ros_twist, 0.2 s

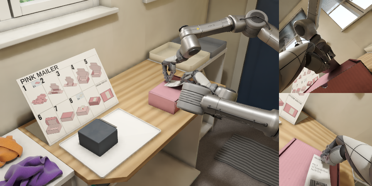R 750 -38 901, -2 1 -100, 98 -17 -2, 0, tips 18 47 133, 26 55 136, 6 53 134, -11 47 60. L 660 -34 915, 87 -6 -49, -49 5 -87, 0, tips 17 -43 134, 26 -55 135, 7 -54 135, -11 -46 60. Base. Camera 169 1100 1591, 48 -71 -52, -83 -56 0

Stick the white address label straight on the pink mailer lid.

right_twist: {linear: {x: 0.000, y: 0.000, z: 0.000}, angular: {x: 0.00, y: 0.00, z: 0.00}}
right_gripper: {position: 0.000}
right_thumb: {thumb_x: 0.000, thumb_y: 0.000, thumb_z: 0.000}
right_index: {index_x: 0.000, index_y: 0.000, index_z: 0.000}
right_middle: {middle_x: 0.000, middle_y: 0.000, middle_z: 0.000}
right_ring: {ring_x: 0.000, ring_y: 0.000, ring_z: 0.000}
left_twist: {linear: {x: 0.016, y: 0.002, z: -0.020}, angular: {x: 0.00, y: -0.16, z: -0.01}}
left_gripper: {position: 0.000}
left_thumb: {thumb_x: 0.000, thumb_y: 0.000, thumb_z: 0.000}
left_index: {index_x: 0.000, index_y: 0.000, index_z: 0.000}
left_middle: {middle_x: 0.000, middle_y: 0.000, middle_z: 0.000}
left_ring: {ring_x: 0.000, ring_y: 0.000, ring_z: 0.000}
cmd_vel: {linear: {x: 0.000, y: 0.000}, angular: {z: 0.00}}
